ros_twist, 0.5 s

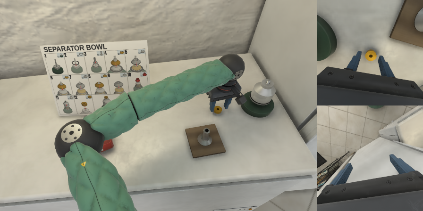R 692 -261 238, 0 0 -100, 0 100 0, 110. L 795 268 30, 0 0 -100, -42 91 0, 50. Camera 285 348 662, 59 21 -78, 24 -97 -8

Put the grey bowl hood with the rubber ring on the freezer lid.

right_twist: {linear: {x: -0.001, y: 0.000, z: 0.001}, angular: {x: 0.00, y: 0.00, z: 0.00}}
right_gripper: {position: 0.110}
left_twist: {linear: {x: 0.022, y: -0.056, z: 0.198}, angular: {x: 0.00, y: 0.00, z: -0.16}}
left_gripper: {position: 0.055}
